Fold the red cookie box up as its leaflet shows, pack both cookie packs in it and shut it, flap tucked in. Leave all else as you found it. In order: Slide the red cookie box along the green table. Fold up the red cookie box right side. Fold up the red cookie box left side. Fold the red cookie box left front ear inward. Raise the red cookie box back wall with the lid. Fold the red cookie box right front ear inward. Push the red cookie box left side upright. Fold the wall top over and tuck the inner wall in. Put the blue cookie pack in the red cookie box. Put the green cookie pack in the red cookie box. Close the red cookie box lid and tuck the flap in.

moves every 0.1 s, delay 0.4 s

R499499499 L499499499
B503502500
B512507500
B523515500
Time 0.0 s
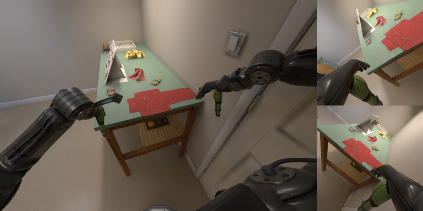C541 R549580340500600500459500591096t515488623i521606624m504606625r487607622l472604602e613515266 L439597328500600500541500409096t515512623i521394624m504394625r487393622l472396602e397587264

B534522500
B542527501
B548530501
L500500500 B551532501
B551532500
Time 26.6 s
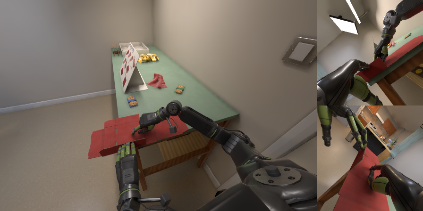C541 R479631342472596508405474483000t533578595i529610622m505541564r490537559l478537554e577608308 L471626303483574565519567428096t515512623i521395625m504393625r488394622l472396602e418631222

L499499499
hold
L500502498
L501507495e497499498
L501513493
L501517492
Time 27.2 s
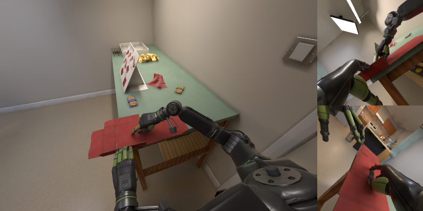C541 R479631342472596508405474483000t533578595i529609621m505541564r490537559l478537554e577608308 L470625299483574565519567428096t515512623i521395625m504394625r488394622l472396602e417631219

L502516491
Ri501497501 L501512492
L501509494
L501506497
L501504498
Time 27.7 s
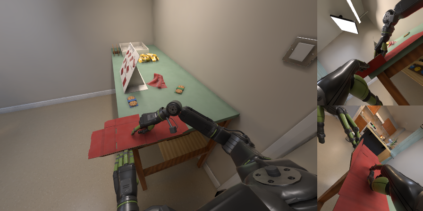C541 R479631342473596508405474483000t533578595i529610621m505541564r490537559l478537554e577608308 L471629297483574565520567428096t515512623i521395625m504393625r488394622l472396602e416631216

hold
hold
hold
Ri501497501
hold
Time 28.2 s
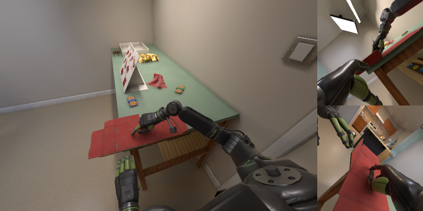C541 R479631342473596508405474483000t533578595i529610621m505541564r490537559l478537554e577608308 L472635294483574565520567428096t515512623i521395625m504393625r488394622l472396602e416631213

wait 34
Ri501498502
hold
hold
Ri500494502
R499502499500500497500i500492502 L499497500
R499501499500501495500i501497500 L499494503
R500500499500501491500i501495501 L499491505500501500500
R499497498500501487500i501499500 L499488507
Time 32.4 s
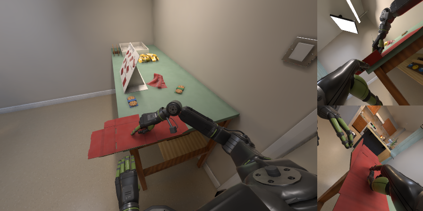C541 R479631342472596508405474483000t533578595i529611622m505541564r490537559l478537554e577608308 L472636294483574565519567428096t515512623i521395625m504393625r488394622l472396602e416631213

R498495498500501485500i501497501 L498488509e499498511
R498494498500501483500 L497489509
R499493498500502482500 L497491509
R499493498500502483500 L496492510m501500500
R499495499500502485500 L496493511
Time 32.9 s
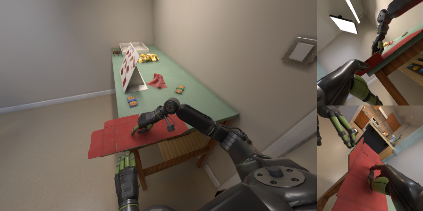C541 R479630342482598508403484485000t533578595i529610621m505541564r490537559l478537554e574606312 L472632296483574565519567428096t515512623i521395625m504393625r488394622l472396602e416631215

R500497499500501488500i500496501 L497495511
R501499499500500492500 L497497511499501500500
L496497512497501499500m500497499r500499499
L496498512496500499500
R501502499500500498500i500495502 L496499511496500499500m500495499e499498512
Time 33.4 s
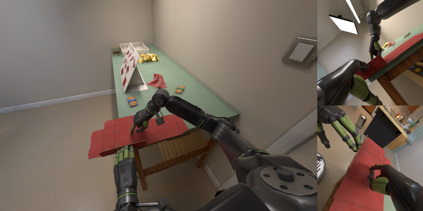C541 R479626342509599508401510488000t533578595i530611621m505541564r490537559l478537554e564599320 L470628302483574565519567428096t515512623i521395625m504395626r488394622l472396602e416630220

L496500510495500499500m500494499
L496501510494500499500
L497502509494500498500m500494500
Ri501495502 L497503507495500498500
L497504505495500499500
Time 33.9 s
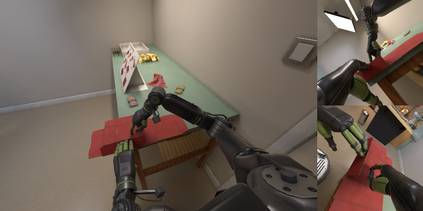C541 R479625342515599508402516488000t533578595i529611621m505541564r490537559l478537554e562598322 L468627308485578561519563425096t515512623i521395625m504397625r488393621l472396602e416629225

L497506505495500499500
L498507505495500499500m499498500
L498507504495500499500m499500501
L498506503m499502501
Ri502497501 Lm500503501
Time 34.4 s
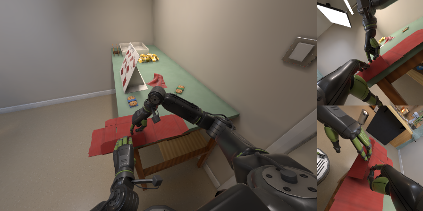C541 R479625342515599508402516489000t533578595i528610622m505541564r490537559l478537554e562598322 L467628312487583554521555419096t515512623i521395625m504392625r488393621l472396602e416628229

R501503499 Lm500504502
Ri503497501 Lm500505502
Lm500506502
Ri503498500 Lm500506502
Lm500507502
Lm500507502
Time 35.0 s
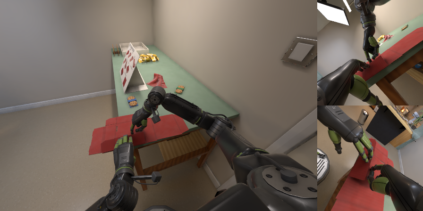C541 R479625342515599508402516489000t533578595i528609622m505541564r490537559l478537554e561598322 L466629314487585551521553418096t515512623i521395625m504389624r488393621l472396602e416628231

Lm500508502
hold
Lm500509502
hold
Ri501498501 Lm500510503
Lm500510503
Lm500511503
hold
Lm500512502
Ri501499501
hold
Lm500512502
Ri501500500 Lm500513502
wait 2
Ri501501499
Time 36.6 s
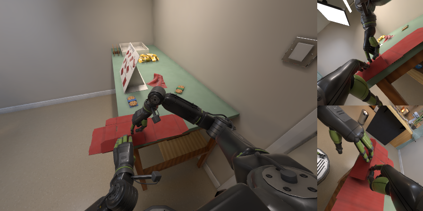C541 R479625342515599508402516488000t533578595i529610622m505541564r490537559l478537554e561598322 L466628314487585552521553418096t515512623i521395625m504393625r488393621l472396602e416628231

Lm500513503
Ri501500499
Ri501500500
Lm500514502
Ri501499501
Ri501500500
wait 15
Ri500500501
hold
hold
Ri500499500
Ri500498500 Lm500512502
hold
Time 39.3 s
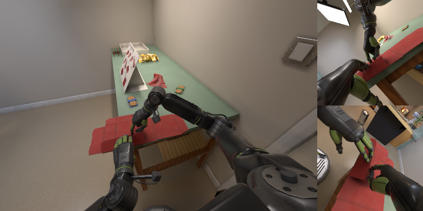C541 R479625342515599508402516488000t533578595i529610622m505541564r490537559l478537554e561598322 L466628314487585552521553418096t515512623i521395625m504394625r488393621l472396602e416628231

Ri501501499
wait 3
L498503496497501499500
L498499492498502499500
Ri501500500 L499495489500502500500
L500493486502502501500m500502500e493498494
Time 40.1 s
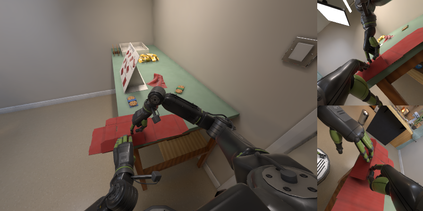C541 R479625342515599508402516488000t533578595i528610621m505541564r490537559l478537554e561598322 L466628314487585552521553418096t515512623i521395625m504394625r488393621l472396602e416628231

L501496485503502501500m500498500
L502499486504501500500m500493499r500500501
L503500486503500500500m500491499
L504499486502500500500m500492499
L504501485501500500500m500495499
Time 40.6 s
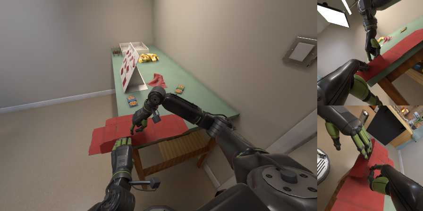C541 R479625342515599508402516488000t533578595i529610621m505541564r490537559l478537554e562598321 L466627310488584553518554418096t515512623i521395625m504405627r488393621l472396602e414627228

L504502484
Ri500500501 L504503486
L503503489
L502502493
Ri500502499
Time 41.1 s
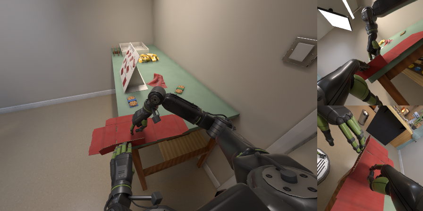C541 R479625342515599508402516488000t533578595i529610621m505541564r490537559l478537554e562598321 L468626302488581557517559421096t515512623i521395625m504395626r488393622l472396602e414629222

Ri500502499
L499500500
hold
L499498504e498498506
R500504498 L500497508
R500505499i500502499 L500496512
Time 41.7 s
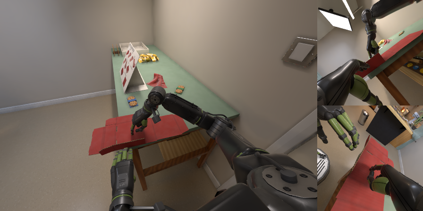C541 R479625342515599508402516488000t533578595i529610622m505541564r490537559l478537554e562598322 L470628298488581557517559421096t515512623i521395625m504394625r488393622l472396602e415630218

L499496515
R500506499 L498497517
Ri500501499 L496498516
R500505498 L495498514
L496498511
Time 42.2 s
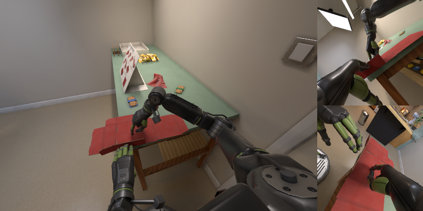C541 R479625342514599508402515488000t533578595i529610622m505541564r490537559l478537554e562598321 L470627302488581557517559421096t515512623i521395625m504394625r488393622l472396602e415629222

Ri500501500 L498499506m500497500
Ri500500501 Le497498504
Lm500497499
R500505499i500501500 Lm500497499
hold
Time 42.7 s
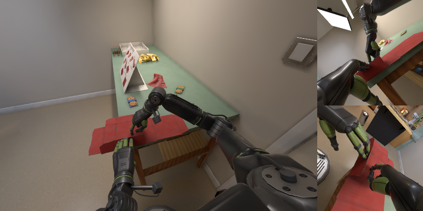C541 R479625342514599507402515488000t533578595i529610621m505541564r490537559l478537554e562598321 L468626310488581557517559421096t515512623i521395625m504396626r488393622l472396602e415628227

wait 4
Ri501501499
hold
hold
Lm501498500
hold
hold
Lm500498500
Ri500500501
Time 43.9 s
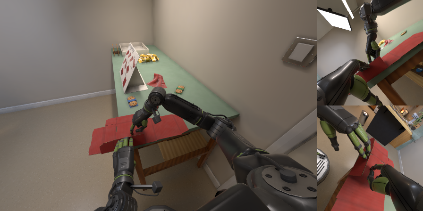C541 R479625342514599507402515488000t533578595i529610621m505541564r490537559l478537554e562598321 L468626310488581557517559421096t515512623i521395625m504393625r488393622l472396602e414628228

hold
hold
Ri500501499 Lm500499500
Ri500502499
hold
Ri500501500
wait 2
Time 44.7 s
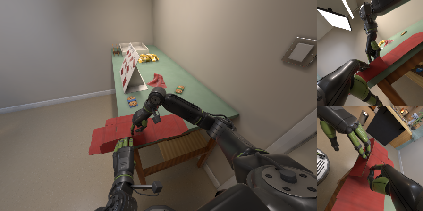C541 R479625342514599507402515488000t533578595i529610621m505541564r490537559l478537554e562598321 L468626310488581557517559421096t515512623i521395625m504393625r488393622l472396602e414628228

Lm500499500
Ri500501499
hold
Ri500500499
hold
Lm500499500
Ri500499500 Lm499500500
Lm499500500
Ri500499501
Ri500500501
Lm501500500
Ri500499501
hold
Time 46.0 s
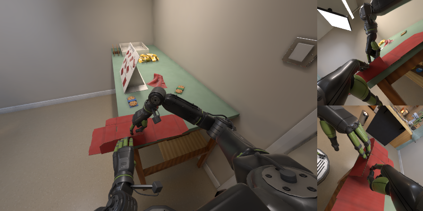C541 R479625342514599507402515488000t533578595i529610620m505541564r490537559l478537554e562598321 L468626310488581557517559421096t515512623i521395625m504393625r488393622l472396602e414628228

Ri501500501 L499500500
hold
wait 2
Ri500499500
hold
hold
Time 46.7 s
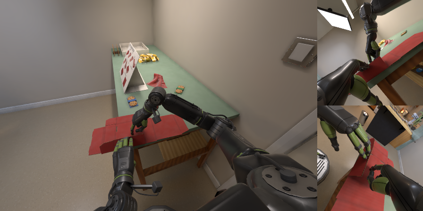C541 R479625342514599507402515488000t533578595i529610622m505541564r490537559l478537554e562598321 L468626310488581558517559421096t515512623i521395625m504394625r488393622l472396602e414628228

Ri500501499 Lm499500500
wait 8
Ri500500501
Lm501500500
hold
hold
Ri501501499
hold
hold
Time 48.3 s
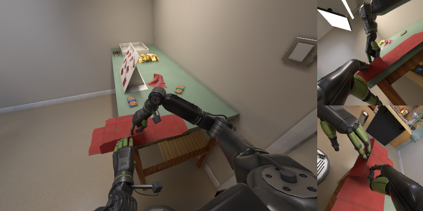C541 R479625342514599507402515488000t533578595i529610621m505541564r490537559l478537554e562598321 L468626310488581557517559421096t515512623i521395625m504394625r488393622l472396602e414628228

Ri500500499
Ri500500499
Ri500500501
Ri500501501
Ri500500501 Lm499500500
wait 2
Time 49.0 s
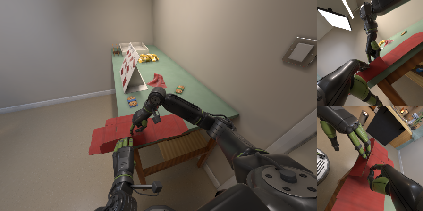C541 R479625342514599507402515488000t533578595i529610621m505541564r490537559l478537554e562598321 L468626310488581557517559421096t515512623i521395625m504394625r488393622l472396602e414628228

Ri500501499
hold
Ri500500499
hold
Ri500499500
hold
Lm500500501
Ri500498501
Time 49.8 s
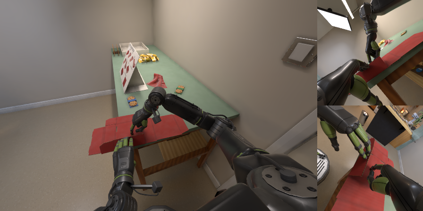C541 R479625342514599507402515488000t533578595i529610621m505541564r490537559l478537554e562598321 L468626310488581557517559421096t515512623i521395625m504394625r488393622l472396602e414628228

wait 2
Ri500498502
hold
Lm500500499
Ri500500501
hold
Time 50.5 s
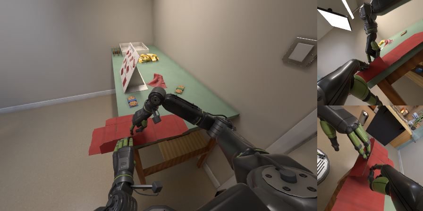C541 R479625342514599507402515488000t533578595i529610621m505541564r490537559l478537554e562598321 L468626310488581558517559421096t515512623i521395625m504394626r488393622l472396602e414628228

Ri500501500
hold
hold
hold
Ri501501499
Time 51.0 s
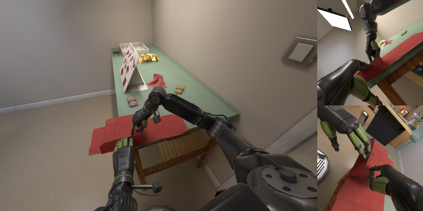C541 R479625342514599507402515488000t533578595i529610622m505541564r490537559l478537554e562598321 L468626310488581557517559421096t515512623i521395625m504394625r488393622l472396602e414628228

hold
Ri501502498
hold
Ri500501499 Lm500499501
Ri500500499
hold
Ri500499500
hold
Ri500498501
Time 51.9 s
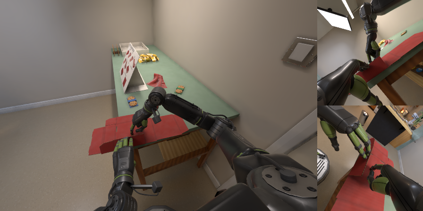C541 R479625342514599507402515488000t533578595i529611621m505541564r490537559l478537554e562598321 L468626310488581557517559421096t515512623i521395625m504394625r488393622l472396602e414628228

Ri500497501 Lm501499499
Ri500499501
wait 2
Ri500499501
hold
Lm500499500
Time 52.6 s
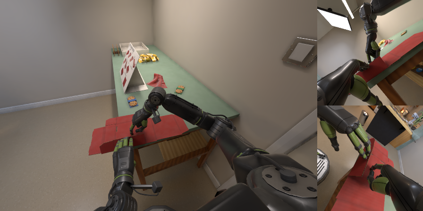C541 R479625342514599507402515488000t533578595i529610620m505541564r490537559l478537554e562598321 L468626310488581557517559421096t515512623i521395625m504394625r488393622l472396602e414628228

hold
Ri500500501 Lm499500500
hold
hold
Ri501501500
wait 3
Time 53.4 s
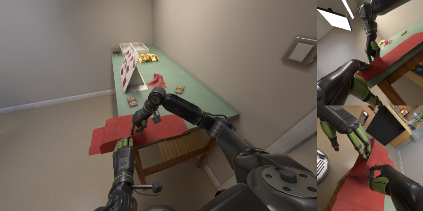C541 R479625342514599507402515488000t533578595i529610622m505541564r490537559l478537554e562598321 L468626310488581557517559421096t515512623i521395625m504394625r488393622l472396602e414628228

Ri500501499
hold
Ri500500499
Ri500501499
Ri500499500
Lm500499501
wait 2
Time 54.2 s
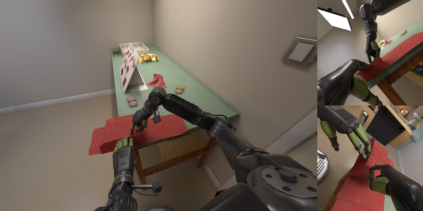C541 R479625342514599507402515488000t533578595i529610621m505541564r490537559l478537554e562598321 L468626310488581557517559421096t515512623i521395625m504394625r488393622l472396602e414628228

hold
hold
hold
Lm500499499
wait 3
Ri500499501
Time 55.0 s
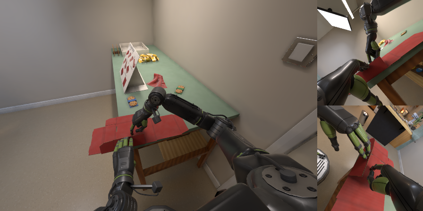C541 R479625342514599507402515488000t533578595i529610621m505541564r490537559l478537554e562598321 L468626310488581557517559421096t515512623i521395625m504394626r488393622l472396602e414628228

hold
hold
hold
hold
hold
Lm501500500
Ri500499500
hold
Lm500499500
hold
Lm499500500
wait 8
Lm500499500
hold
hold
hold
hold
hold
hold
L499499494
Ri500498501 L499499487
L499500481
L499501478
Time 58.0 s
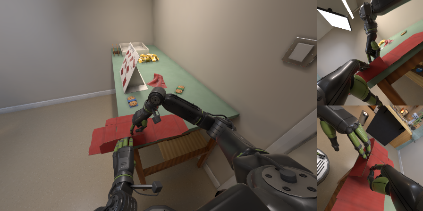C541 R479625342514599507402515488000t533578595i529610621m505541564r490537559l478537554e562598321 L468626310488581557517559421096t515512623i521395625m504394625r488393622l472396602e414628228

L499500481
L499500486m500501500
Ri500499501 L499500493
hold
hold
